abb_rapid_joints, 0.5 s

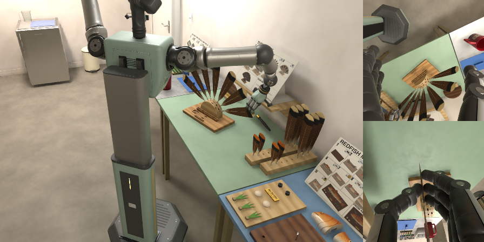R joints -29 102 -4 88 -49 29 -49, 407 -560 213, 9 32 -94, -84 54 10, 0, tips 0 -9 145, 23 6 147, 0 7 146, -23 7 147. L joints 151 30 -128 106 -76 48 -17, 479 199 564, 0 0 -100, 99 16 0, 126, tips 0 76 145, 23 -74 147, 0 -74 147, -23 -74 147. Torso joints 945. Base. Camera -1193 -636 1120, 80 26 -54, 32 -95 1
T_ROB_R: MoveAbsJ [-29.4,102.1,-3.8,88.4,-48.6,29.1,-48.7], vmax, fine, tool0;
T_ROB_R: g_MoveTo 0.0;
T_ROB_R: Set_thumb [0.0,-9.0,144.6];
T_ROB_R: Set_index [23.0,5.9,146.8];
T_ROB_R: Set_middle [0.0,6.7,146.2];
T_ROB_R: Set_ring [-23.0,6.7,146.7];
T_ROB_L: MoveAbsJ [150.7,30.3,-127.9,105.9,-75.9,47.6,-16.9], vmax, fine, tool0;
T_ROB_L: g_MoveTo 126.1;
T_ROB_L: Set_thumb [0.0,75.7,144.9];
T_ROB_L: Set_index [23.0,-74.1,146.5];
T_ROB_L: Set_middle [0.0,-74.1,146.5];
T_ROB_L: Set_ring [-23.0,-74.1,146.5];
Set_torso [944.6];
Set_base [0.0,0.0,0.0];

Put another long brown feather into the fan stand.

T_ROB_R: MoveAbsJ [-33.3,102.8,-0.8,89.1,-46.8,28.7,-46.9], vmax, fine, tool0;
T_ROB_R: Set_thumb [0.0,-1.2,141.4];
T_ROB_R: Set_index [23.0,0.9,144.9];
T_ROB_R: Set_middle [0.0,3.8,145.0];
T_ROB_R: Set_ring [-23.0,1.7,144.7];
Set_base [0.2,0.0,0.0];
